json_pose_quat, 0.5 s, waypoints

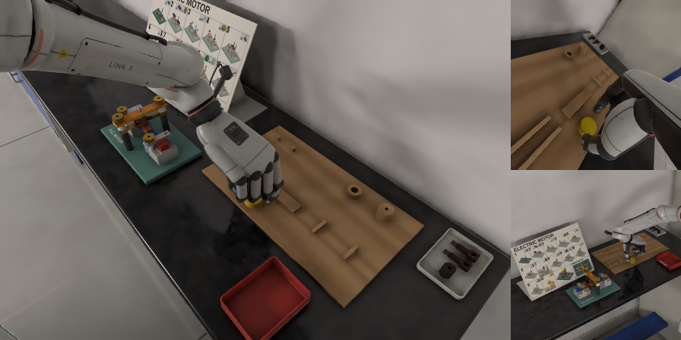R 624 -139 47, 0 -4 -100, -12 -99 4, 29, tips 22 32 176, 22 102 178, 9 62 105, -14 57 93, -30 55 84. Base. Camera 216 -368 606, 60 33 -73, 47 -88 -1
{"arm": {"position": [0.624, -0.139, 0.047], "rotation": [0.022, 0.998, -0.058, 0.002], "gripper": 0.029, "thumb": [0.022, 0.032, 0.176], "index": [0.022, 0.102, 0.178], "middle": [0.009, 0.062, 0.105], "ring": [-0.014, 0.057, 0.093], "little": [-0.030, 0.055, 0.084]}, "base": [0.000, 0.000, 0.000]}

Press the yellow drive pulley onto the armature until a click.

{"arm": {"position": [0.623, -0.139, 0.031], "rotation": [0.021, 0.998, -0.058, 0.002], "gripper": 0.030, "thumb": [0.022, 0.030, 0.177], "index": [0.021, 0.102, 0.178], "middle": [0.009, 0.062, 0.106], "ring": [-0.014, 0.057, 0.094], "little": [-0.029, 0.055, 0.085]}}
